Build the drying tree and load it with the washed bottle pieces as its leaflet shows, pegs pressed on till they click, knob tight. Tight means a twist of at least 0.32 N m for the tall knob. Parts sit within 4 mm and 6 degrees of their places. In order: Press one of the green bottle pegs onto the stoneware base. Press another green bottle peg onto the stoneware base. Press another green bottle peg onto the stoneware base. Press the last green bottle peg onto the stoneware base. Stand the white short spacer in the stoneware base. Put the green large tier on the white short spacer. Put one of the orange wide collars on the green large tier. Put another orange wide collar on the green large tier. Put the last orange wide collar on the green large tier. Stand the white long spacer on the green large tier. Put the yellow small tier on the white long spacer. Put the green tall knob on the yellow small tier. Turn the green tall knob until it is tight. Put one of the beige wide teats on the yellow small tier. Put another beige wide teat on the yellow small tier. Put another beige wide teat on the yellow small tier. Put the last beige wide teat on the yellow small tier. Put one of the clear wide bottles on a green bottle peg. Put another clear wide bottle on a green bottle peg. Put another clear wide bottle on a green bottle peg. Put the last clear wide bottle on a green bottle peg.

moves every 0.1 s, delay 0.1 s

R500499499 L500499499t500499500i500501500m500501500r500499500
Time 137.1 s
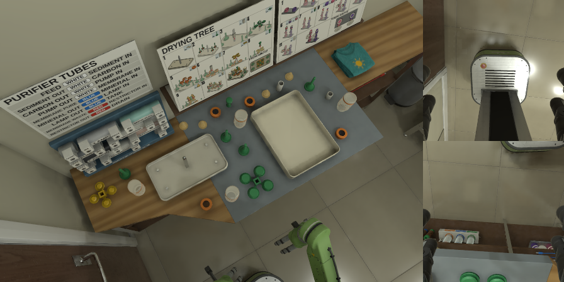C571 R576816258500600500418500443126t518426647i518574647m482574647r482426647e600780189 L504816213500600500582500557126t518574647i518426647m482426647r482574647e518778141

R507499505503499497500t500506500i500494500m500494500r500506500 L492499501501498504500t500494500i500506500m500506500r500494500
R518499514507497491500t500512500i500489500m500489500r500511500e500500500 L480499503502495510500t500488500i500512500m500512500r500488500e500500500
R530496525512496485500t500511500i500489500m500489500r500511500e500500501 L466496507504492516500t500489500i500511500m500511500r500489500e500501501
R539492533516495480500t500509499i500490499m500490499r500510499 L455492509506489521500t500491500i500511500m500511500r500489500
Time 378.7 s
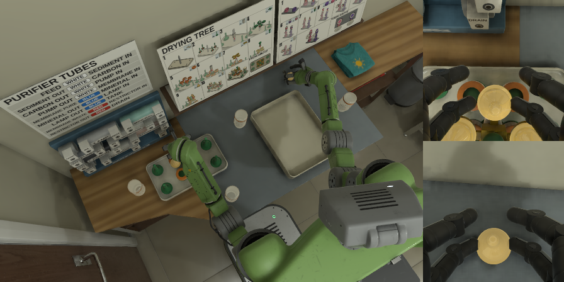C571 R594842455459571558581500558019t518481644i518516643m482523645r482477645e617785343 L460805347480591537588500547051t518534647i518467646m482472645r482527645e510785268

Rt500514493i500480490m500464482r500536482 Lr500504500
Rt500486507i500521510m500500502r500499502 Lr500504500
Lr500504501
Rt500488505m500500502 Lr500503501
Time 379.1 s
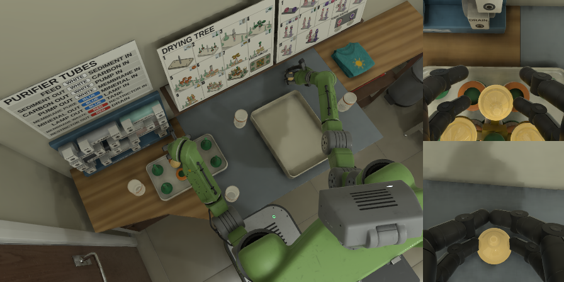C571 R594841455459571558581500558008t518485644i518509642m482524646r482477646e617785343 L460805347480591537588500547052t518534647i518466646m482467646r482531646e510786268

Ri500508502
Rm500499500
Lr500501500
Rr500502500
Rm500498500
R500501499r500503500
R499493498 L500495499
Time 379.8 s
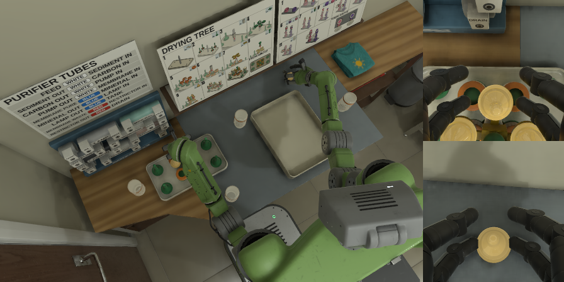C571 R594841455459571558581500558029t518478647i518522647m482524647r482476647e617785343 L460805347480591537588500547052t518534647i518466646m482467646r482534646e510786268

R498481498m500498499r500503499 L500489499
R497466494501503500500r500504499 L500482499
R496456486500508500500 L501477498
R490461471500516500500m500496499r500504499 L500472498
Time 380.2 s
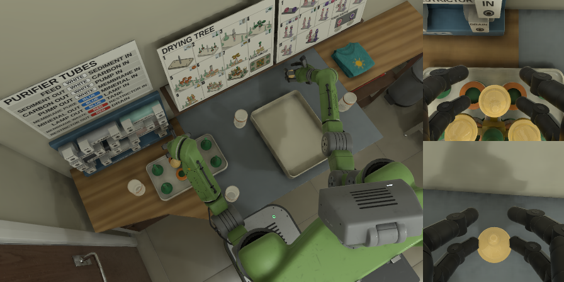C571 R593833454461571559583500556029t518478647i518522647m482524647r482476647e617785340 L460800347480591537588500547052t518534647i518466646m482467646r482534646e510784268

R483471457500524500500 L498470499501501500500
R478484447500530500500 L494473501503504501500
R475487444500533500500m500495499 L490477502505507502500
R474491445500533500500m500495498r500504498 L486481503506509503500
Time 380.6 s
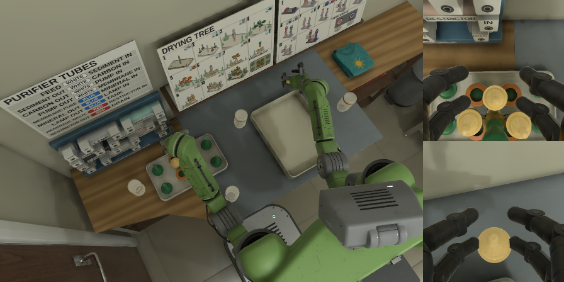C571 R587822436483571569597500524029t518477647i518523647m482524647r482476647e611788321 L459789348480589540590500544052t518534647i518466646m482467646r482534646e508777271

R476492447500531500500e488502468 L484484505507510503500
R480494456500527500500m500495498e490501481 L486487505507509503500
R485496467500521500500r500505499e491499491 L489490504506507502500
R491497480500513500500m500495499r500505499e493498498 L494493503504505502500
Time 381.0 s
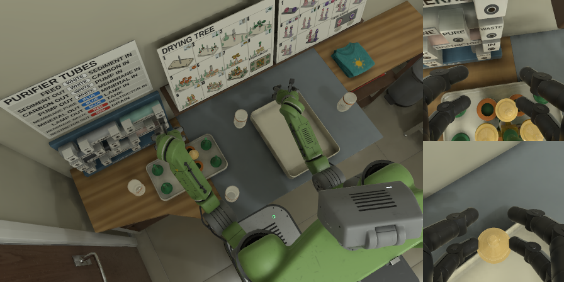C571 R579819417512571570599500483029t518477647i518523647m482524646r482476646e607789306 L453783350483585551595500532052t518534647i518466646m482467646r482534646e503776272

hold
R500500497r500506499
hold
Rm500494499
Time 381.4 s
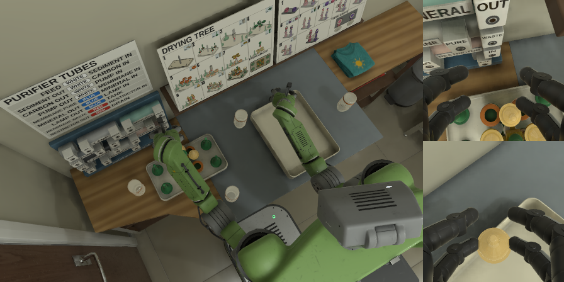C571 R577819413517571569597500476029t518477647i518523647m482524646r482476647e605789305 L452782351484583553596501529052t518534647i518466646m482467646r482534646e502776272

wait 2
R501500499r500506499 L501500499
hold
R502499499m500493499
Rr500507498
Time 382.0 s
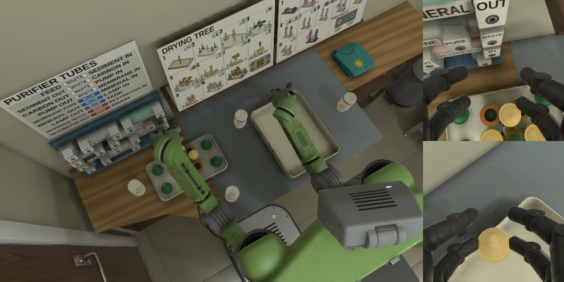C571 R577819413517571569597500476029t518477647i518523647m482524647r482476647e605789305 L452782351483583553596501529052t518534647i518466646m482467646r482534646e502777272

hold
Rm500493498
hold
Rr500507498 B499502500
B496508500
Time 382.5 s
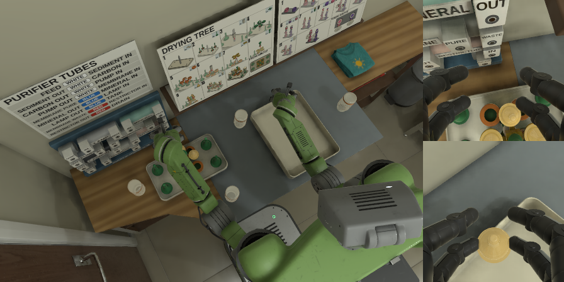C571 R578819413517571569597500476029t518477647i518523647m482523647r482477647e605789305 L452782351483583553596501529052t518534647i518466646m482467646r482534646e502777272

B489520500
L499499496500500499500 B482533500
Rm500492497r500508498 B476543500
B472551500
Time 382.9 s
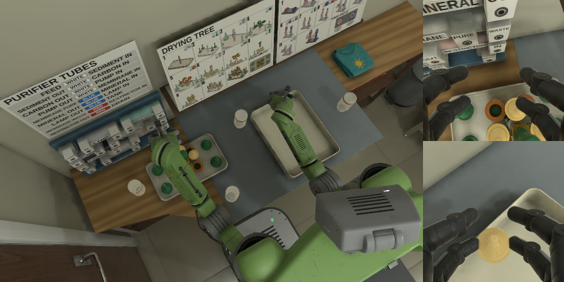C571 R574820408517571568597500476029t518477647i518523647m482523647r482477647e601789297 L449782346483584552596501529052t518534647i518466646m482467646r482534646e497776265

B470556499
B469557499
B471554500
B474548500
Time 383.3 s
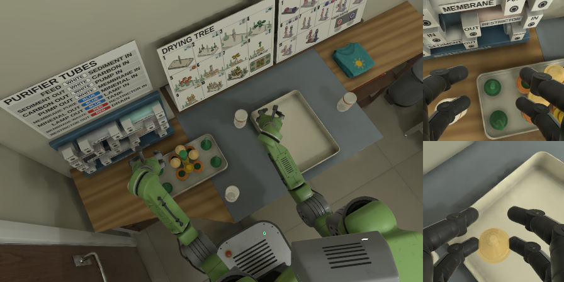C571 R559819385517571569597500476029t518477647i518523647m482523646r482477647e587789277 L434782323484583553596500529052t518534647i518466646m482467646r482534646e484776244

L503499502 B479540500
Rm500492498 B484529500
B491516500
Rr500509497
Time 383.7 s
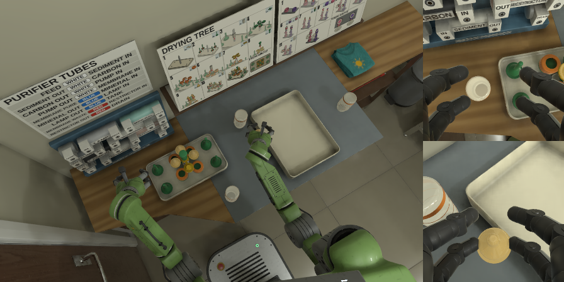C571 R548819368517570569597500476029t518477647i518523647m482523646r482477647e576789261 L423782306484583553596500529052t518534647i518466646m482467646r482534646e473776228

Rm500491498
hold
hold
hold
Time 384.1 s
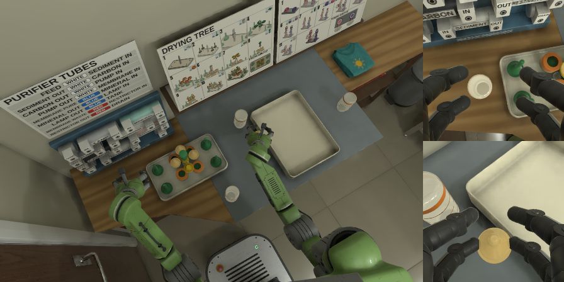C571 R549820369517571568597500476029t518477647i518523647m482524647r482477646e576789260 L423782307484584553596500529052t518534647i518466646m482467646r482534646e472776227

hold
hold
hold
Rm500490497
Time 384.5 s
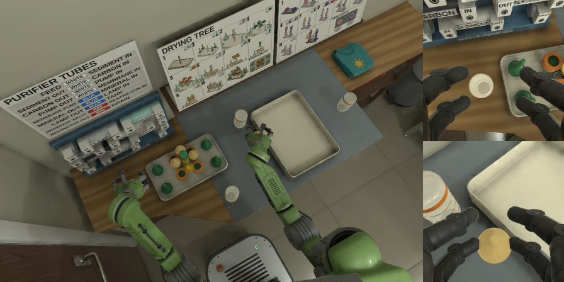C571 R548819367517571569597500476029t518477647i518523647m482524647r482477646e576789259 L422782306484583553596500529052t518534647i518466646m482467646r482534646e472776227

Rr500508498
hold
Rm500490497
hold
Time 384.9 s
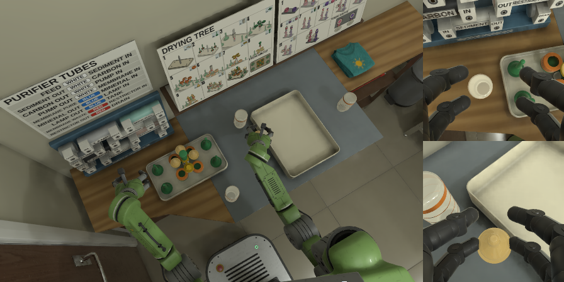C571 R548819368517571569597500476029t518477647i518523647m482523647r482477646e576789259 L423782306484584553596500529052t518534647i518466646m482467646r482534646e472776227

Rr500509498
Rm500489498
hold
R499495498 L500501499t500504500i500496500m500496500r500504500
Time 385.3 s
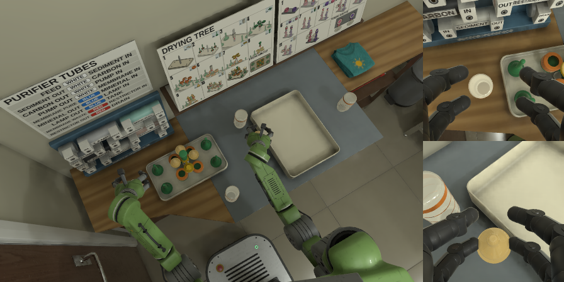C571 R548819368517571569597500476029t518477647i518523647m482523647r482476647e576789259 L423782306484583553596500529052t518534647i518466646m482467646r482534646e472776227

R495480493500498500500m500490497 L499506500501501501500t500509500i500491500m500490500r500510500
R488467487500495500500 L498512500502503501500i500491500
R476465477500491500500e499497494 L496518501503504501500e500506498
R464469468500487500500r500510497 L494522502504505501500
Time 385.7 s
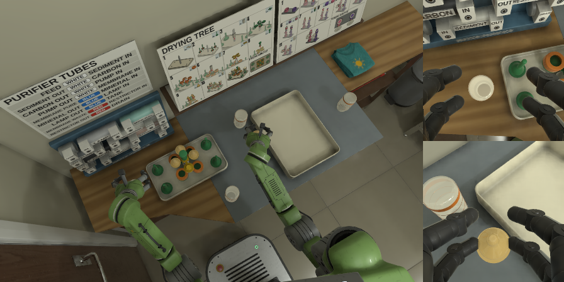C571 R544810365514571570598500480029t518477647i518523647m482523647r482476647e576787259 L422785307485583554597500526068t518542647i518458647m482458646r482542647e472778226

R455471461500484500500 L492527502505505501500
R450472460500483500500r500511497 L491530502505506501500
R449475462499483500500 L491531502505506501500
R448477466499484500500m500490496 L492530503505506501500
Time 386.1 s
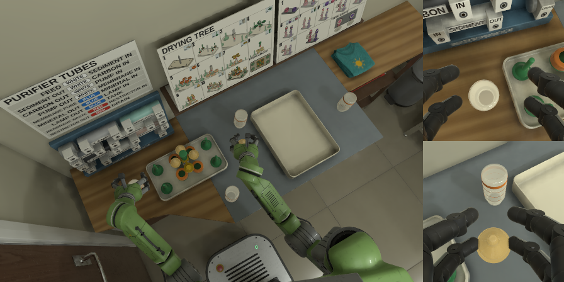C571 R525799349498570571600500502029t518477647i518523647m482523647r482476647e575786254 L418797308489579560598500518070t518543647i518457646m482457646r482543646e472784223

R447478472499484500500 L493526504505505501500
R445479475500485500500 L494520503504504501500
R442479477500485501500 L496514502503503501500
R439480477500486501500r500512497 L498509501502502501500
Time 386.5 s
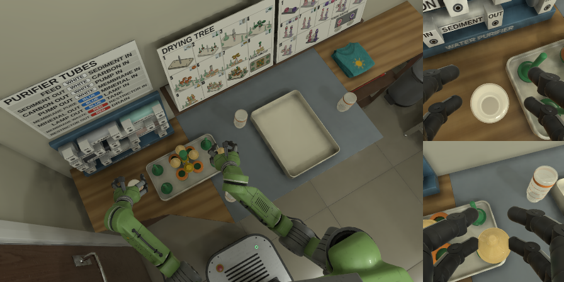C571 R499789337482570569597499526029t518477647i518523647m482523646r482476647e567781255 L415807310493575566599500511070t518543647i518457646m482457646r482543646e472790221

R438483479499486501500 L500505500
R442493481499486500500r500512496
R450513485500488501500m500490497e472515507 Le497505503
R462529489500491501500
